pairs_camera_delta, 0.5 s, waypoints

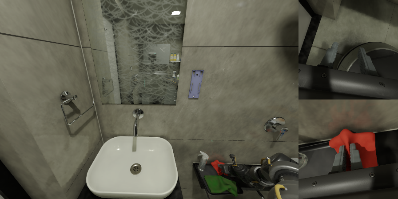R 572 532 799, -3 39 92, 100 -1 4, 10. L -259 881 365, -4 59 81, 100 -3 7, 44. Base. Head -24 22. Camera 1452, 0 -93 -37

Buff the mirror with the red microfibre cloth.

R: position x=+0 y=-33 z=-40 rotation rx=-0.1 ry=-0.2 rz=+0.1 grip=-5 | L: position x=+0 y=+0 z=+0 | base forward=+0 left=+0 turn_left=+0.0
